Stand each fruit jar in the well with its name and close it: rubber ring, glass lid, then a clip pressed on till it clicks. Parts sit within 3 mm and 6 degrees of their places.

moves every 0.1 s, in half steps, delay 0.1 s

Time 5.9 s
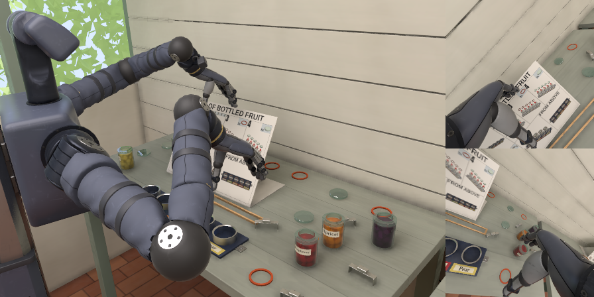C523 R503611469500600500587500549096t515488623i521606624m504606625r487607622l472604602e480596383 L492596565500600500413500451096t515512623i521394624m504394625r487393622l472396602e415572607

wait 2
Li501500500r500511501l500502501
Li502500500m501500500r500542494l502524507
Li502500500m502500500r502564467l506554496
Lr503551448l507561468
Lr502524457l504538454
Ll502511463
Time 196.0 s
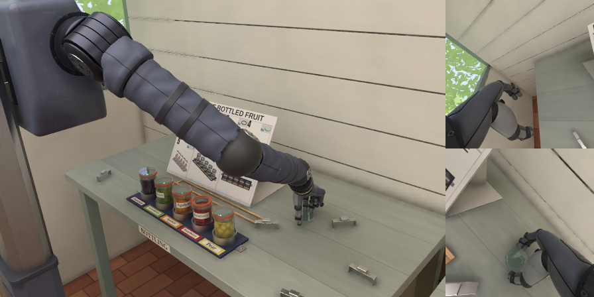C523 R553667513500600500552500586053t515512624i524581625m506581625r490540561l479540555e505578434 L374592626500600500464500407069t516495625i523412625m507411626r490460566l479461560e293521574

hold
R500494500502498499500i499494500m500494499r500501497l500501498
R499472498502496499500
R494444499500494500500
R479420499500490500500r500501498l500501498
R458408497500484500500
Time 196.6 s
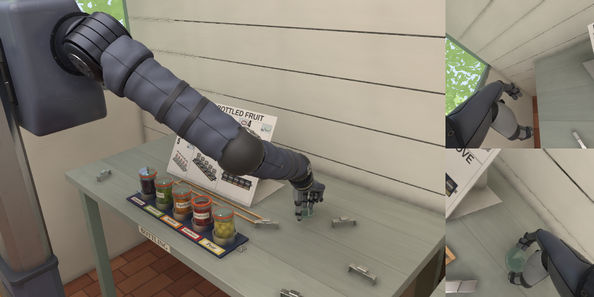C523 R552661513500600500550500587053t515512624i524581626m506581625r490541557l478541552e506576430 L375592626500600500464500407069t516495625i523412625m507411626r490460566l479461560e293521574

R435414495498482501500
R418428495498482501500
R404446496498482501500
R395458495500480503500
R392470495501480502500
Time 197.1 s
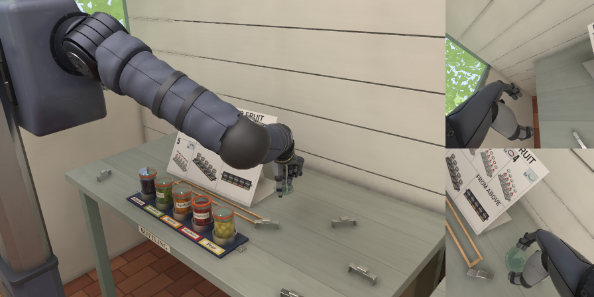C523 R534640512501600500535500594053t515512624i524581626m506581625r490542556l478542551e507565416 L374592626500600500464500407069t516495625i523412625m507411626r490460566l479461560e293521574

R389478495501482502500
R388484496498482501500
R388488496498482501500
R389494495498482501500
R389498495501482502500
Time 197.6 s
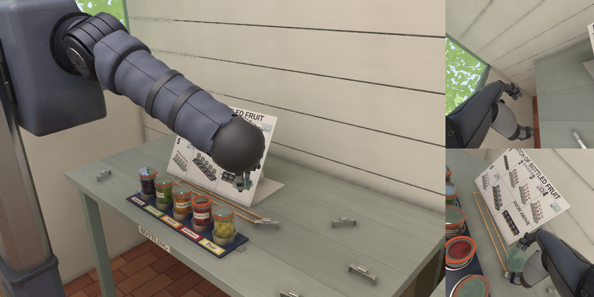C523 R505635510501600500519500598053t515512624i524581626m506581625r490542556l478542551e504564409 L374592626500600500464500407069t516495625i523412625m507411626r490460566l479461560e293521574

R395506495501482502500e486520501
R405516495498484501500
R435526497500486500500
R463532498501490502500
R486524498
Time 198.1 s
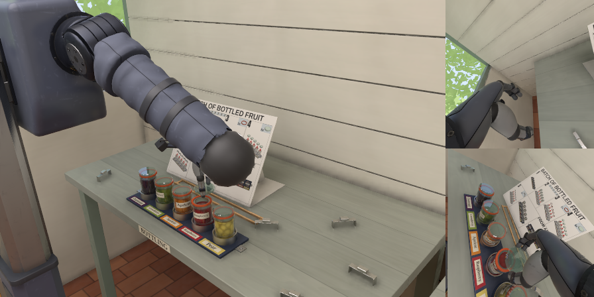C523 R479637509501600500504500600053t515512624i524581626m506581625r490542556l478542551e499570409 L374592626500600500464500407069t516495625i523412625m507411626r490460566l479461560e293521574

hold
hold
hold
R500512503497500500500
R496524505
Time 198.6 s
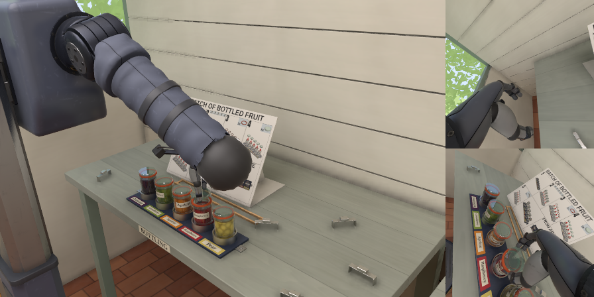C523 R477641508500600500502500600053t515512624i524581626m506581625r490542556l478542551e498572409 L374592626500600500464500407069t516495625i523412625m507411626r490460566l479461560e293521574

R498526504
R498520501t501509499i500496499m500496499r499501500
R499512498t500503500i500499500m500499500r500501500
Rt500499500i500501500m500501500r500499500
Rt500498500i500502500m500502500r500499500
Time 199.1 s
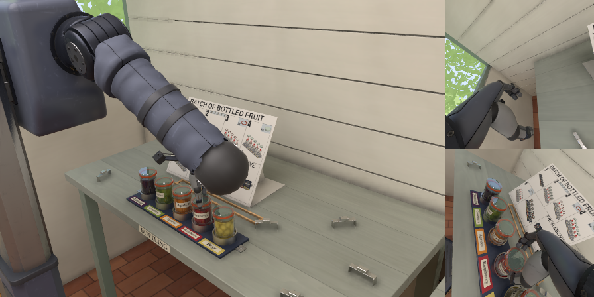C523 R477646509500600499502501600055t514512624i524581625m506582625r490543556l478542551e497575411 L374592626500600500464500407069t516495625i523412625m507411626r490460566l479461560e293521574

Rt500497500i500503500m500503500
Rt500496500i500504500m500504500
Rt500495500i500506500m500505500r500499502l500499504
Rr500499506l500499503
Rt501498500l501498506
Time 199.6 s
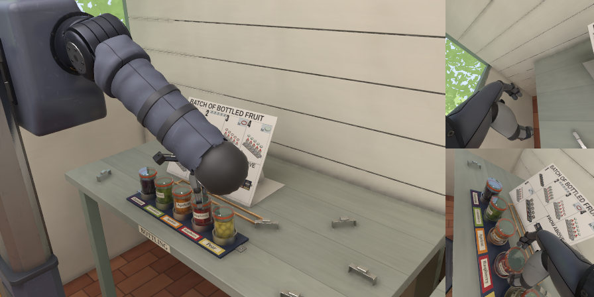C523 R477646509500600499502501600066t514506624i524587625m506587625r490541557l478541553e497575411 L374592626500600500464500407069t516495625i523412625m507411626r490460566l479461560e293521574

Rl500499503
Rr500500502l500500503
Rr500500502l500500502
Rr500500502
Rr500500502
Rr500500502l501500501
R500496500r500500502
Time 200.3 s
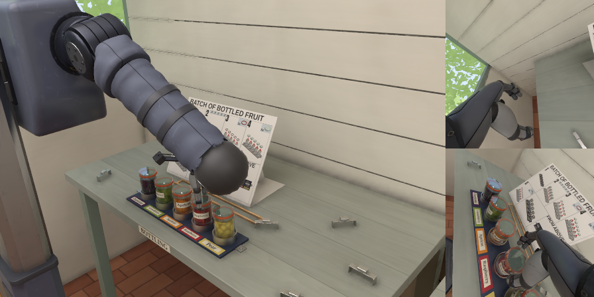C523 R477646509500600499502501600068t515505624i524589625m506588625r490540564l478540558e497575411 L374592626500600500464500407069t516495625i523412625m507411626r490460566l479461560e293521574

R500474500
R507450499l500499501
R532438495
R558438493
R578458493
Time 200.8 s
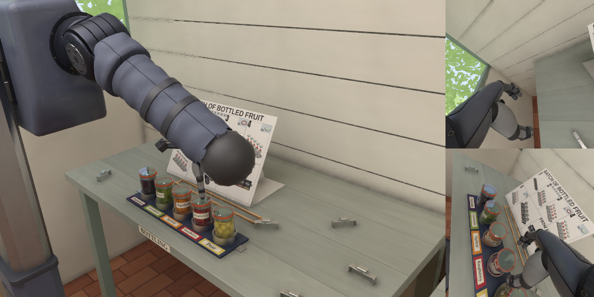C523 R481635508500600499502501600068t515505624i524589625m506589625r490540566l479539560e500570409 L374592626500600500464500407069t516495625i523412625m507411626r490460566l479461560e293521574

R581478493
R562480495
R536474497
R514482499
hold
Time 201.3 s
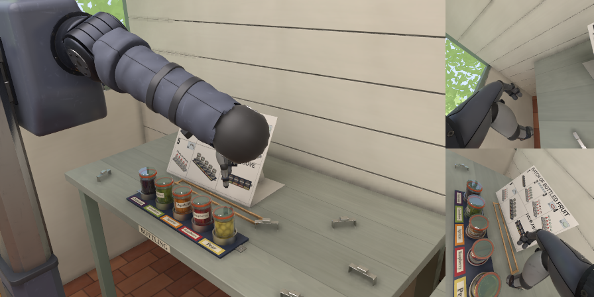C523 R497628507500600499502501600068t515505624i524589625m506589625r490540566l479539560e505558407 L375592626500600500464500407069t516495625i523412625m507411626r490460566l479461560e293521574

hold
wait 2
Rt500498500i499502500m500495499
Rt500493500i496508500m499478491
Rt500487500i494513500m499463473
Rt500485499i493514499m500463459
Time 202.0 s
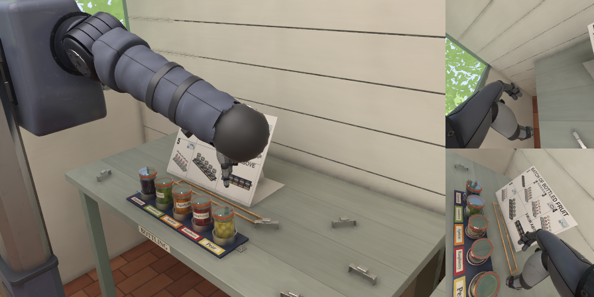C523 R497628507500600499502501600068t515501625i522594626m505574620r490540566l479539560e506557407 L374592626500600500464500407069t516495625i523412625m507411626r490460566l479461560e293521574

Ri495508498m501478461
hold
hold
Rt500499500m501500497
hold
Rm500500499
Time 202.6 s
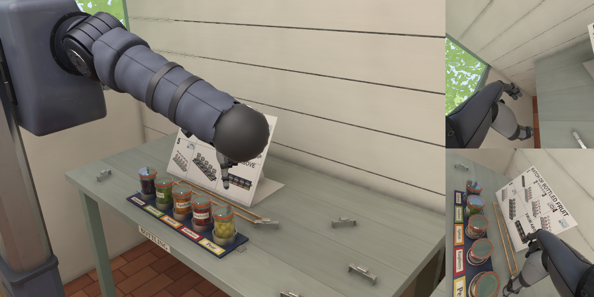C523 R497628507500600499502501600072t515488623i515606624m506544575r490540566l479539560e506558407 L374592626500600500464500407069t516495625i523412625m507411626r490460566l479461560e293521574

hold
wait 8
R530502497501502502500t500508502i500488502
R561508493503506500500t500514502i500483499
R584524491504508499500t500514501i500485497
R594544490504508499500i500488488
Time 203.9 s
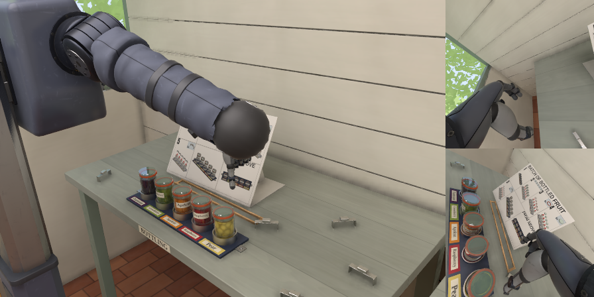C523 R503628507500600500504500600060t515494624i515594625m506544575r490540566l479539560e506556407 L374592626500600500464500407069t516495625i523412625m507411626r490460566l479461560e293521574

R587566491504510499500i501488484
R568584493507510499500i501489487
R544598494506510498500t500499497i501490494
R526596495504508499500t500505494i501492499
R510580497504506499500t500511486
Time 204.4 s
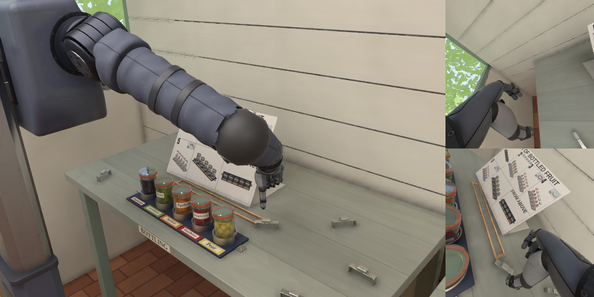C523 R523647505500600505512495599040t515504624i517574608m506544575r490540566l479539560e506562411 L375592626500600500464500407069t516495625i523412625m507411626r490460566l479461560e293521574

R504556499503506498500t500512484
R500530500t501509487
Rt501508494
Rt501508498
Rt500503499i500496499m500500499l500500499
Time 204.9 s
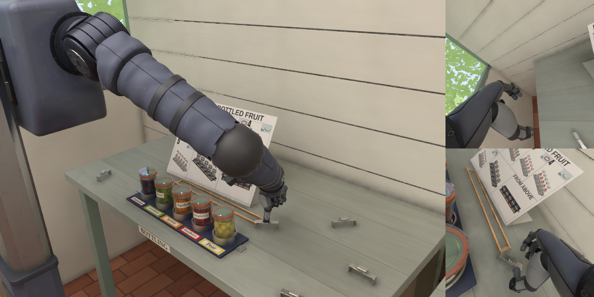C523 R525660505501600507516493598022t516519607i517569608m506544575r490540566l479539560e504569415 L374592626500600500464500407069t516495625i523412625m507411626r490460566l479461560e293521574

Rt500501500i500499500l500501500
R500502500t500501499i500497499
R500516500t501502500i500502500
R500528500m500500501
R500532500
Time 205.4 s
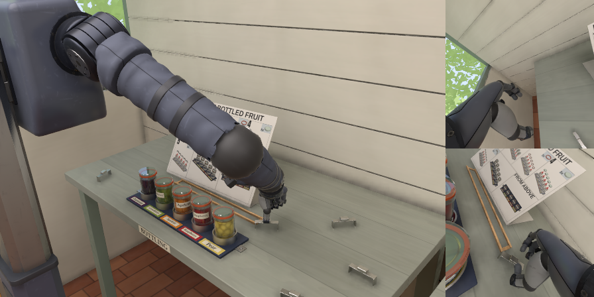C523 R525662505501600507516493598016t517524606i517567607m506543574r490540566l478540560e504569415 L374592626500600500464500407069t516495625i523412625m507411626r490460566l479461560e293521574

R500528500
R500516500l500499500
R500506500
hold
Rt500504500i500496500
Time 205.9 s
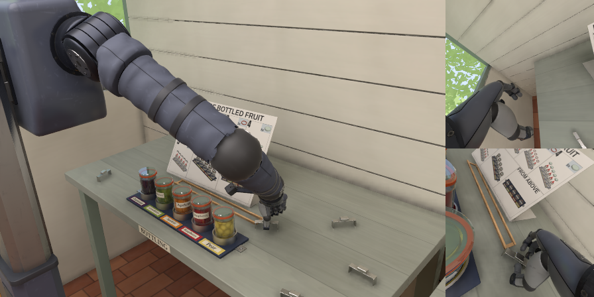C523 R525667505501600507516493598016t518525606i517569607m506543575r490540566l478539560e503572418 L374592626500600500464500407069t516495625i523412625m507411626r490460566l479461560e293521574

Rt500505500i500495500
hold
Ri501495500
Ri501495500
Rt500502500i501495500
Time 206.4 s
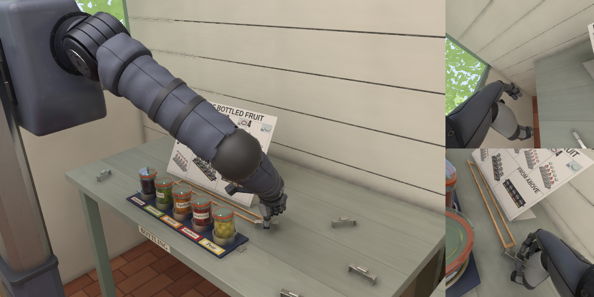C523 R525667505501600507516493598008t518530606i518563608m506543574r490540566l478539560e503572418 L374592626500600500464500407069t516495625i523412625m507411626r490460566l479461560e293521574

Rt500503500i500495500
Rt500503500i500495500
Rt500504500i500495500
Rt500502499i500497498m500500499
Rt501508495i502492494m500500497r500500497l501501498
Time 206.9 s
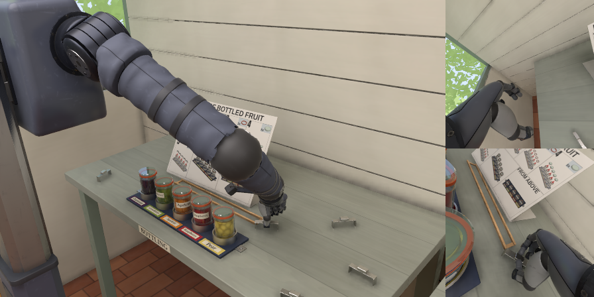C523 R525667505501600507516493598003t517533607i518558609m506543574r490540566l478539560e503572418 L374592626500600500464500407069t516495625i523412625m507411626r490460566l479461560e293521574

Rt502514491i503486490
Rt502515491i503485490m500500497r500500497l501501497
Rt502517491i503483490m500500497r500500497l501500497
Rm500500497r500500497
Rm500500497r500500497l500500498
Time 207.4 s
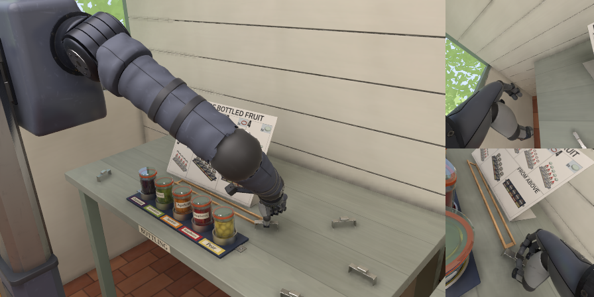C523 R525667505501600507516493598002t518533606i519558608m506543570r490540562l479540556e503572418 L374592626500600500464500407069t516495625i523412625m507411626r490460566l479461560e293521574

Ri503483489m500500497r500500497l500500498
R500496500
R498474501500502500500m500500497r500501497l500501498
R494446502500506500500
R479420509498512501500
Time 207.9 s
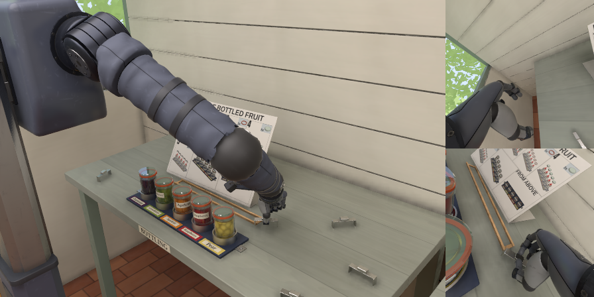C523 R524663506501600507517493598002t518533607i519558609m506543565r491541558l479540553e503571417 L375592626500600500464500407069t516495625i523412625m507411626r490460566l479461560e293521574

R461410518498518501500m500501498r499501499l500501498
R444416529500520500500
R427428536500520500500
R416444542500520500500m500501499r500502499
R412456546500520500500
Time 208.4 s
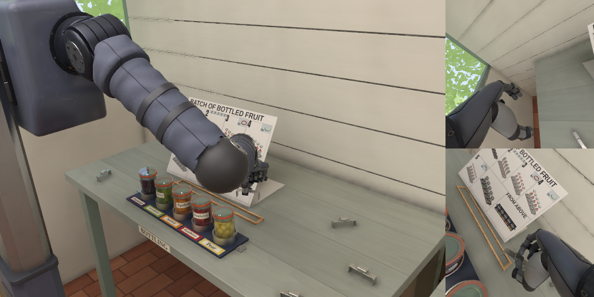C523 R510642512502600506533494594002t518533607i519558609m506544563r490542556l478541551e497573409 L374592626500600500464500407069t516495625i523412625m507411626r490460566l479461560e293521574

R407466547500520500500
R403474548500520500500e450572546
R400482547500520500500
R401484549499520498500
R400488547499518498500
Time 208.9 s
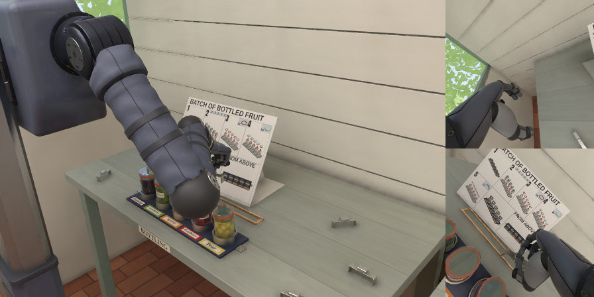C523 R484634524503600506550493586003t518533607i519558609m506545562r490543556l478541551e484591418 L374592626500600500464500407069t516495625i523412625m507411626r490460566l479461560e293521574

R400492547500518500500
R400496547500520500500e416552578
R401500549500520500500e416542578
R404508546500518500500e416530571
R415516541497516500500e421518558
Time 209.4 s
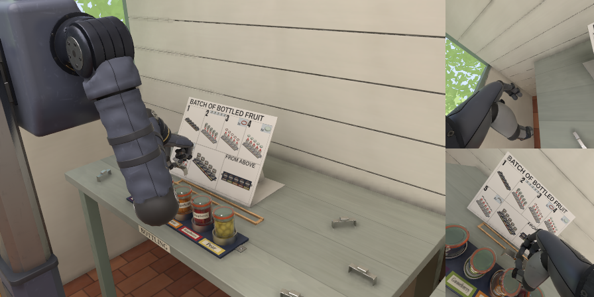C523 R457633537504600506565493575003t518533607i519558609m506545562r490543556l478541551e461607437 L374592626500600500464500407069t516495625i523412625m507411626r490460566l479461560e293521574

R441526528499512498500e444510539
R467532516500510500500e467504516
R486522505
hold
hold
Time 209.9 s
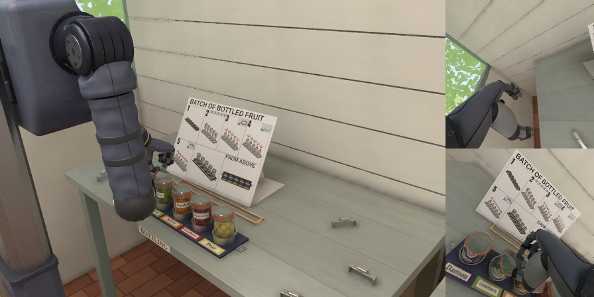C523 R446639542505600504572493569003t518533607i519558609m506545562r490543556l478541551e447609446 L374592626500600500464500407069t516495625i523412625m507411626r490460566l479461560e293520574

R502500499
hold
hold
R504514499496498505500
R507530499492498509500
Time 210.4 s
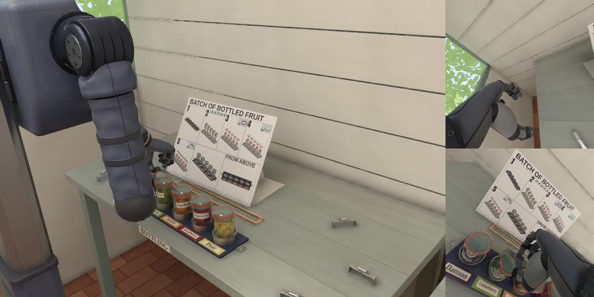C523 R446639542504600504572494570003t518533607i519558609m506545562r490543556l478541551e448609446 L374592626500600500464500407069t516495625i523412625m507411626r490460566l479461560e293520574

R504534499493498508500
R500528500
R500522500
R500514500
R500514497
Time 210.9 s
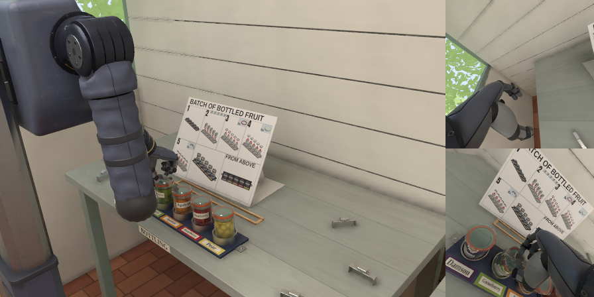C523 R447646542500600501571499571003t518533607i519558608m506545562r490543556l478541551e448609446 L374592626500600500464500407069t516495625i523412625m507411626r490460566l479461560e293520574

R500518497
R500520497
R500524497
R500526497
R502526499
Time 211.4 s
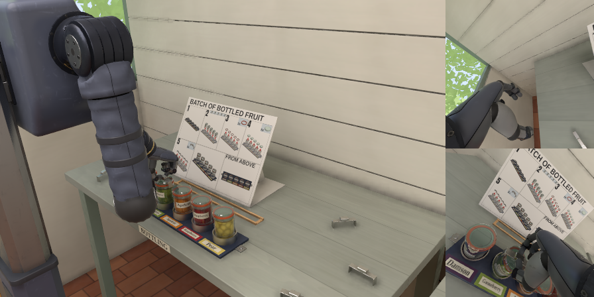C523 R447647542500600502571499570003t518533606i519558607m506545562r490543556l478541551e448609446 L374592626500600500464500407069t516495625i523412625m507411626r490460566l479461560e293520574

hold
hold
hold
R502516499
R502508499
R502504499
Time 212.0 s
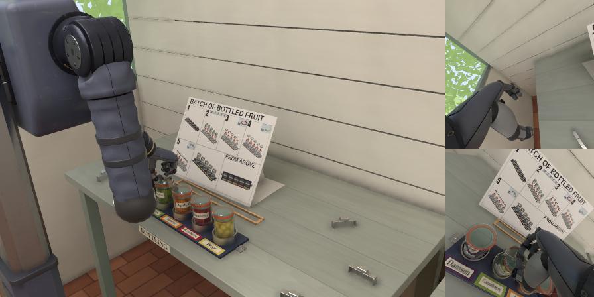C523 R447647542500600501571499570003t518533606i519558607m506545562r490543556l478541551e448609445 L374592626500600500464500407069t516495625i523412625m507411626r490460566l479461560e293520574

R502502499
hold
R499502498
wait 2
Rt500509495i501491495
Rt500501500i500499500
Rt500498500i500501500
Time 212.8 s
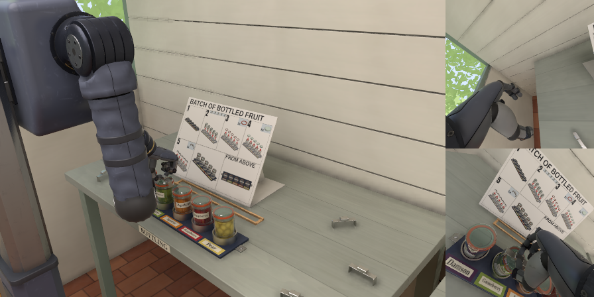C523 R446646542500600501571500571003t518533606i518558608m506545562r490543556l478541551e448609446 L374592626500600500464500407069t516495625i523412625m507411626r490460566l479461560e293520574

R502502499t500497500i500503500
Rt500495501i500504500
Rt500494501i500507500m500499503r500499502l500499501
Rt500497500i499506500m500499506r500496504l500498505
Rr500499505l500499504
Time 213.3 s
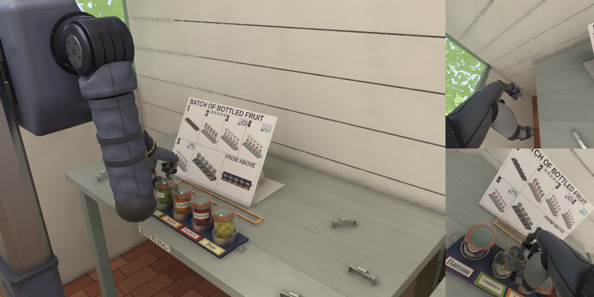C523 R447647542500600500571500571012t518527607i518564608m506545564r490543557l478541551e448609446 L374592626500600500464500407069t516495625i523412625m507411626r490460566l479461560e293520574

Ri499501499m500500506r500499503
Rm500500506r500501504l501499504
Rt499501500m500499505l501499504
Rm500500502r500501503l501499504
Rm500500501r500500502
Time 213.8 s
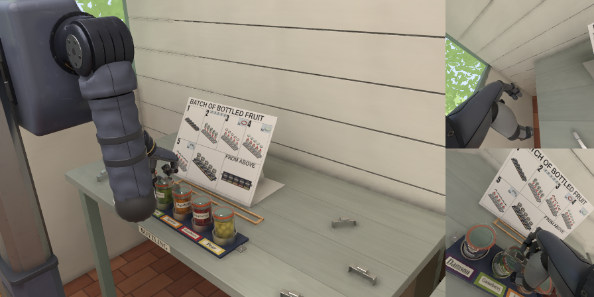C523 R447647542500600500571500571012t517528607i517566607m506543573r490541563l479539558e448609446 L374592626500600500464500407069t516495625i523412625m507411626r490460566l479461560e293520574

Rm500500501
Rr500499501
R503486498t500497499i500502500r500499501
R511462494e514500502
R535452483500498500500t500498500
R569462464500496500500
